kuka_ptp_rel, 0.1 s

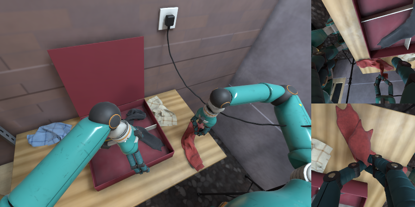R joints 118 65 -67 119 97 -91 -114, 460 -107 837, 7 5 -100, -96 -27 -8, 0, tips 0 -1 142, 12 7 147, -12 9 148. L joints 126 91 -70 116 128 -85 -141, 425 189 932, -12 -36 -93, 95 -30 0, 110, tips 0 64 146, 12 -63 147, -12 -63 147. Torso joints 299. Base. Camera 224 278 1447, 56 -34 -75, -43 -90 8

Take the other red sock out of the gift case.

R: PTP_REL {A1 -0.74, A2 -0.12, A3 -0.47, A4 -1.02, A5 -0.75, A6 0.13, A7 -1.32}
